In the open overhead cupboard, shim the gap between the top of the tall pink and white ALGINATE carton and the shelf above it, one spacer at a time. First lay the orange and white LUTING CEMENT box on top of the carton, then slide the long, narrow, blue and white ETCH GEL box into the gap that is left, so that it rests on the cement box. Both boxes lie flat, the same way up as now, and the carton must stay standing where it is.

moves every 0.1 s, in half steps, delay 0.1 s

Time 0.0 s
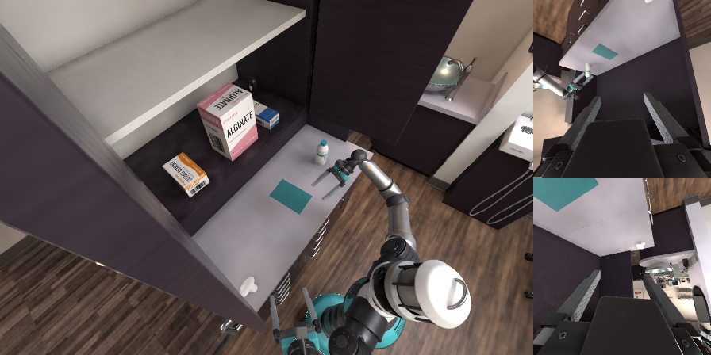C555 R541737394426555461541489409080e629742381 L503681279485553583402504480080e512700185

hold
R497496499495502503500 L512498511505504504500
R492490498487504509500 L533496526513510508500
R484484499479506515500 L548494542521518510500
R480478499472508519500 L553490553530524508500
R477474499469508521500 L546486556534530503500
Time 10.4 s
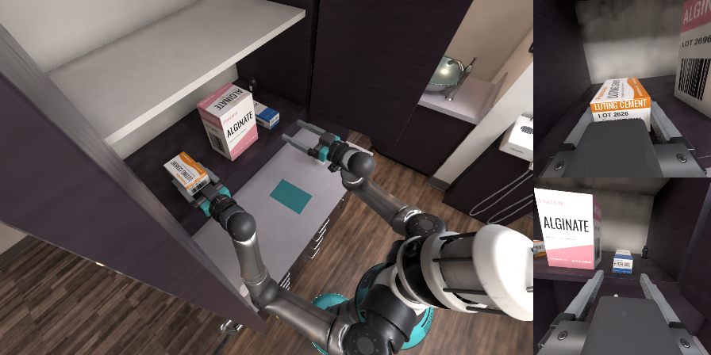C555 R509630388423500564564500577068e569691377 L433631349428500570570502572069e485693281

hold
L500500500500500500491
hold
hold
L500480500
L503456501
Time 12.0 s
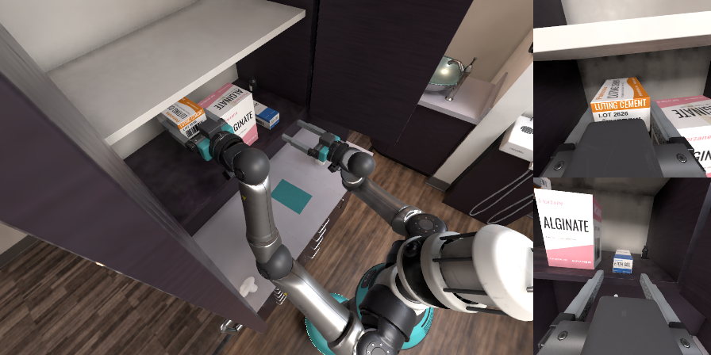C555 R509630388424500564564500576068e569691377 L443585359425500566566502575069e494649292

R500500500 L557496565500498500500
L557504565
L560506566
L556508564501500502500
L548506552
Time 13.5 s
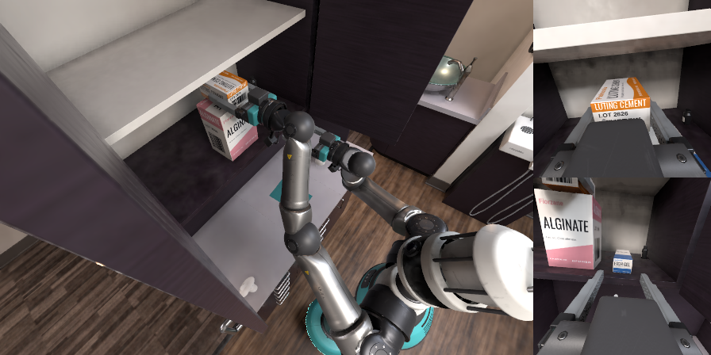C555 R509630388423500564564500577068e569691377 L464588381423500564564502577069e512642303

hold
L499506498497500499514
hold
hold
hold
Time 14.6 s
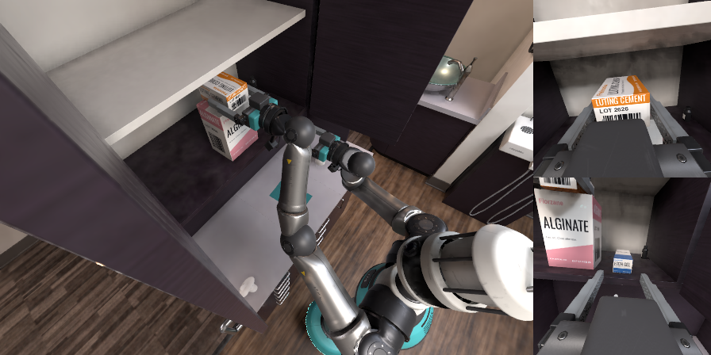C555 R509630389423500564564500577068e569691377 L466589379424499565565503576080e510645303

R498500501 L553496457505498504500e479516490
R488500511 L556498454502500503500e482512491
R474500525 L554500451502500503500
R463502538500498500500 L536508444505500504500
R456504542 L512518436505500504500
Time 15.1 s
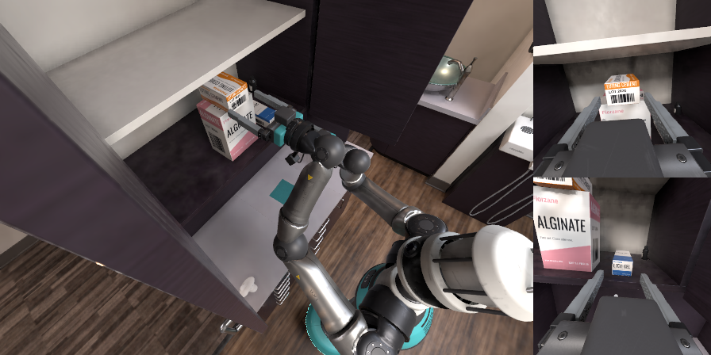C555 R506630392423500564564500577068e569691377 L480589367424494564564502577080e505651302

R456506538502498499500 L481528426502500503500
R457506532 L459536422502500503500
R458504531 L450538420504498502500
R459500533 L451540422504498502500
R462500533 L452540424502500503500
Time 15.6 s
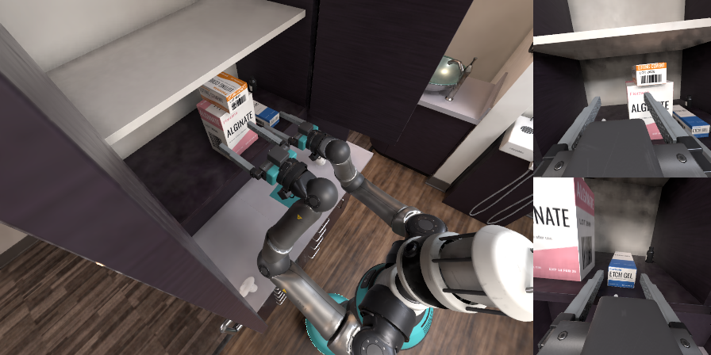C555 R494632402423501563563499577068e568692376 L473598347424489564564502577080e493663296

R463500530 L455536427502500503500e458548449
R465500527 L463528443
R470500523 L475520459
R484498516 L489510481
hold
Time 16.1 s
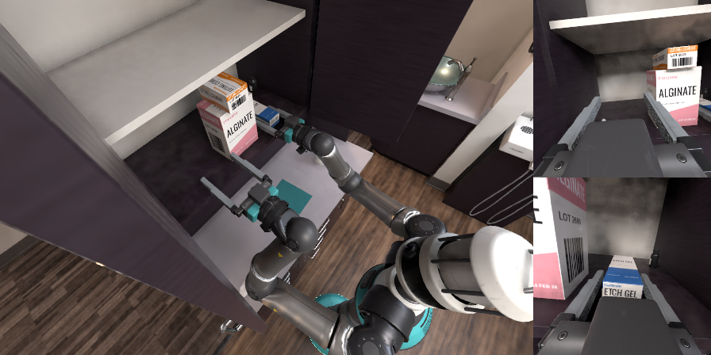C555 R485631410423501563563499577068e565690375 L464605332424486564564502576080e484675284

hold
R502500499498500501491
L500500500501500502500
R500500500500500500500
R500502500500500500491
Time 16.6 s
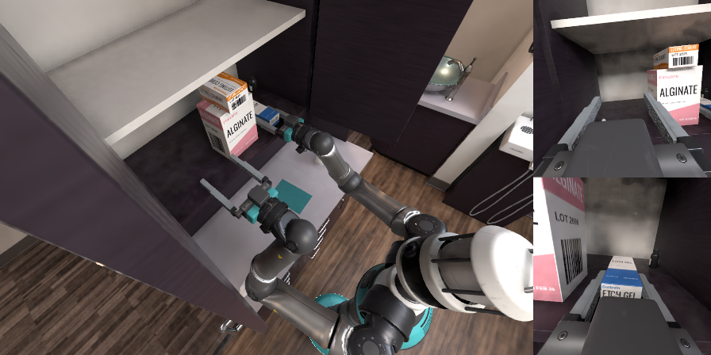C555 R485631410423500563563500577059e565690375 L464606332424486564564502577080e484676284

hold
R500500500500500500491
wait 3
R500500500500500500491
hold
hold
R500478500
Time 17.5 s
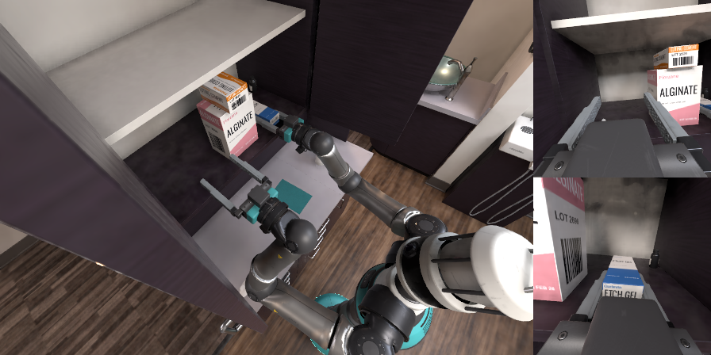C555 R485631410423500563563500577049e565690375 L464606332424486564564502577080e484676284

R501452497
R503422491
R506404484
R508394480500502500500
R508392480
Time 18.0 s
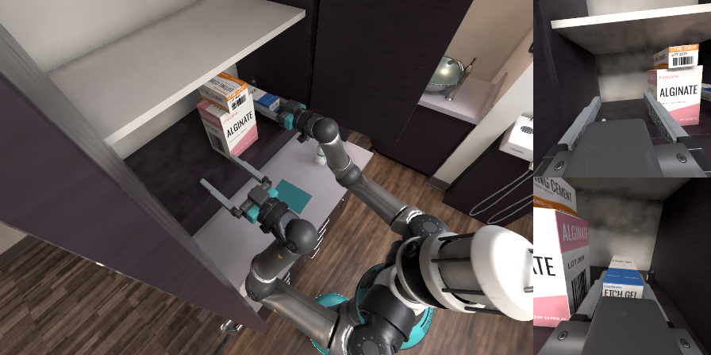C555 R486614408423501563563500577049e561678374 L464606332424486564564502577080e484676284

R506392481
R504394485
R502394489
R500396490501502502500
R499416491
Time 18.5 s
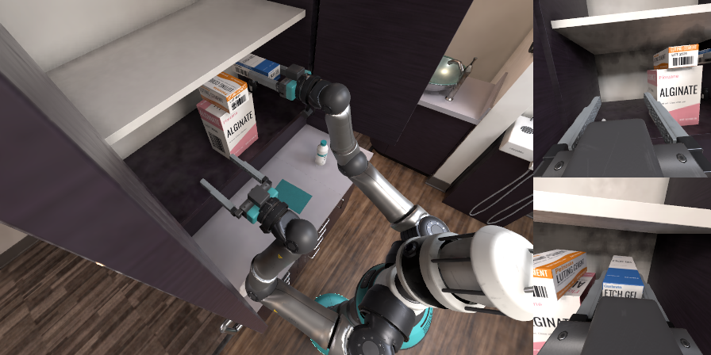C555 R487585404423501564564500577049e557651367 L464606332424486564564502577080e484676284

R498440494
R499470498
hold
hold
R501500502
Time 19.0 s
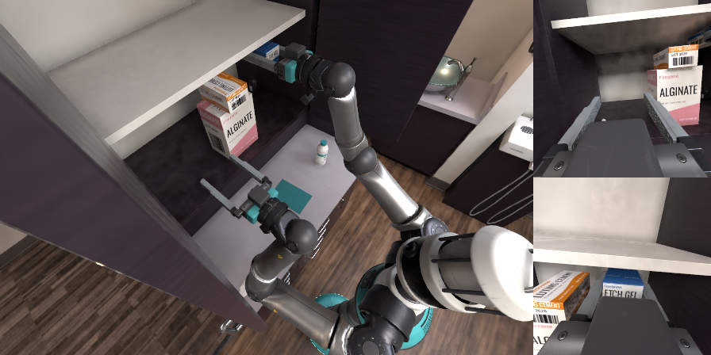C555 R486574402424501564564500576049e558637360 L464606332424486564564502577080e484676284

hold
hold
R489500488
R479500476
R470500463
R466500458
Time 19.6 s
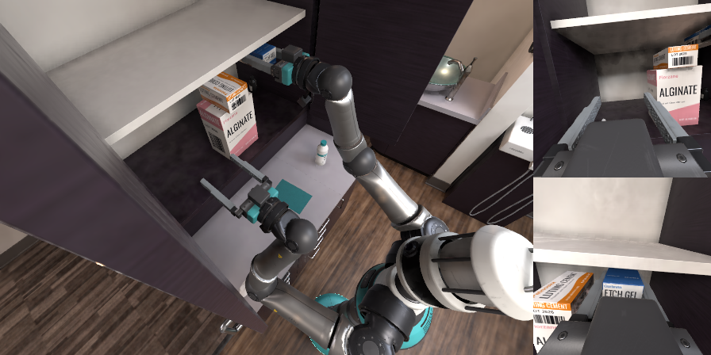C555 R484575399424501565565500576049e557637358 L464606332424486564564502577080e484676284

R466500458
R468500461
R467500459
R466500460
R466500458
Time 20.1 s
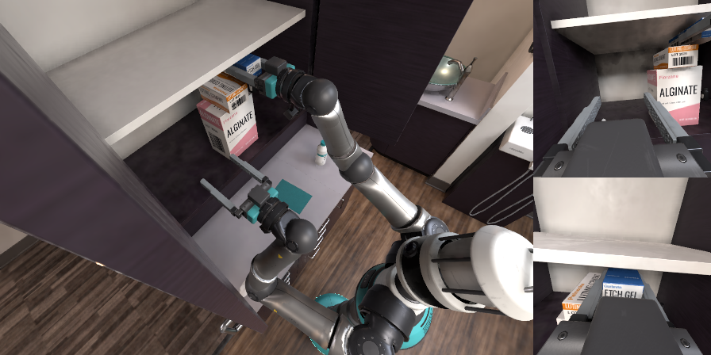C555 R475575388424501565565500576049e552635351 L464606332424486564564502577080e484676284

R467502459e487490475
R473504468e490494482
R483506478
R489512488
R497512495
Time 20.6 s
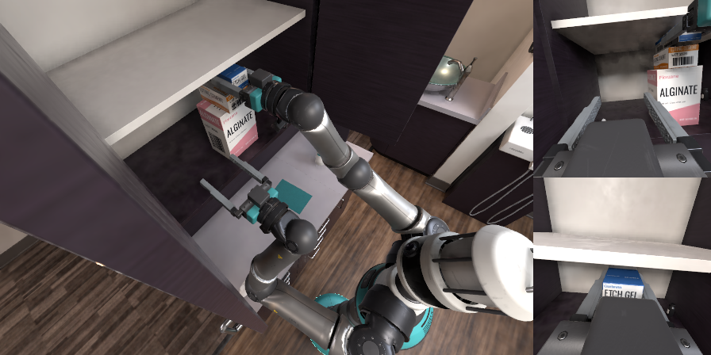C555 R468576380424500565565500576049e549633345 L464606332424486564564502577080e484676284

R499508498
hold
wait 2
R498504501500502500520
hold
hold
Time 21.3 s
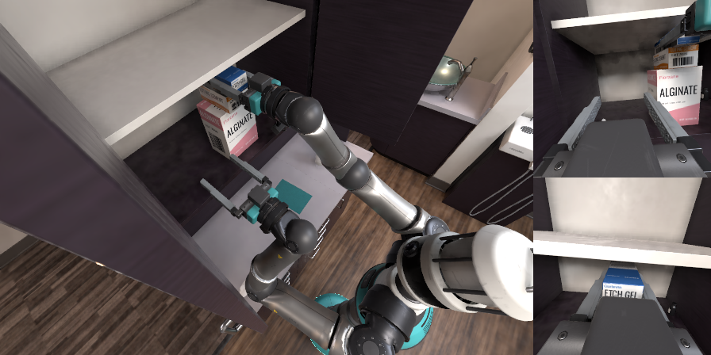C555 R467577379424500565565500576052e549634346 L464606332424486564564502577080e484676283

hold
hold
hold
R508498494
R520498484504500502500
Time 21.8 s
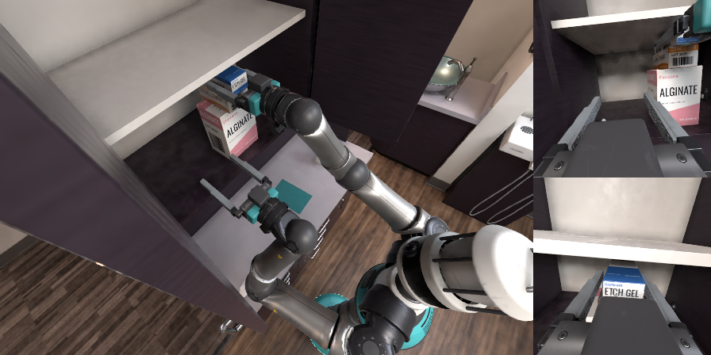C555 R467577379424500565565500576069e548635346 L464606332424486564564502577080e484676284

R536498471505500504500
R546500461505500507500
R551498458505500507500
R554500458507500507500
R558506468508500509500
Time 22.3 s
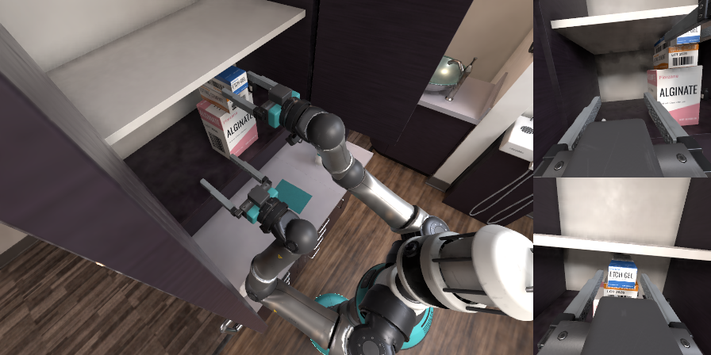C555 R479577370424493565565500576069e548640351 L464606332424486564564502577080e484676284

R566518484511500512500
R574528498513500515500
R574536510514500517500
R567534512513500515500
R551528511511502512500e525546541
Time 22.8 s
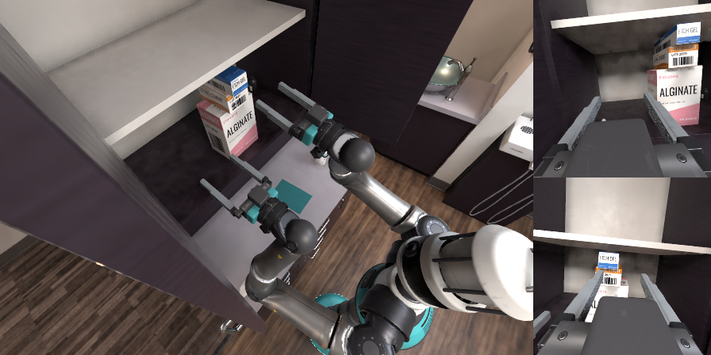C555 R497583368426476563565499576069e550654362 L464606332424486564564502577080e484676284

R532516507507502507500
R512508504502500503500
hold
hold
hold
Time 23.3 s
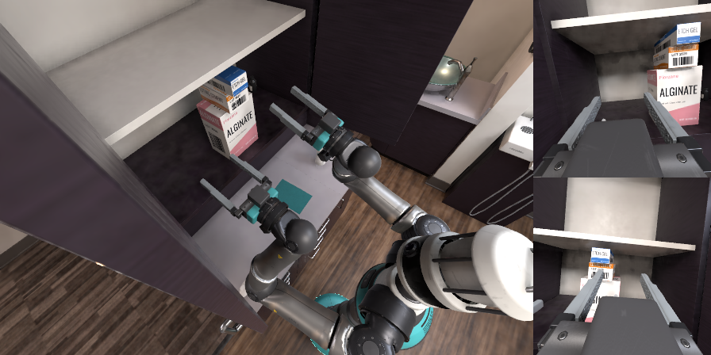C555 R503586369428470562565500576069e554661368 L464606332424486564564502577080e484676284

hold
hold
hold
hold
hold
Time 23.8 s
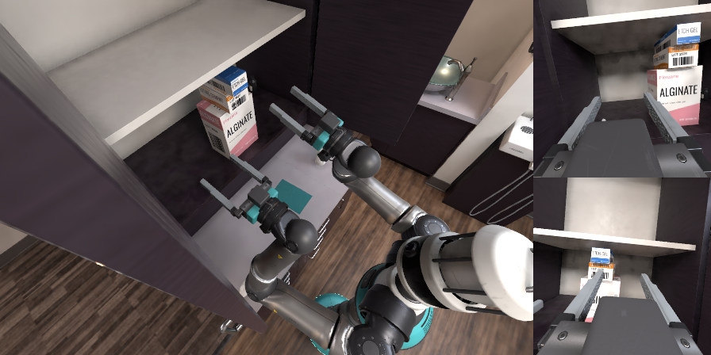C555 R503586369428470562565500576069e554661368 L464606332424486564564502577080e484676284

hold
hold
hold
hold
hold
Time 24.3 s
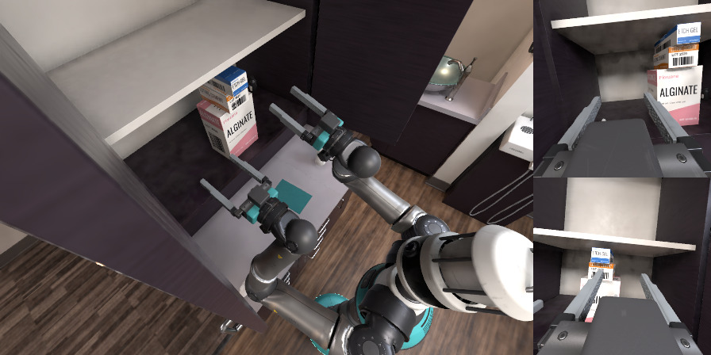C555 R503586369428470562565500576069e554661368 L464606332424486564564502577080e484676284

done
